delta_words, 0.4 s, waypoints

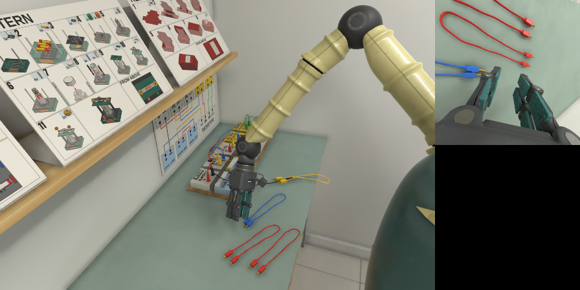R 26 743 797, -20 87 -45, -68 -45 -57, 36. Base. Camera 1647, -3 51 86, 100 6 0

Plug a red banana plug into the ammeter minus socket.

R right 7 down 19 near 34 tipaway 12 ccw 28 tipleft 4 open 1 B500500500
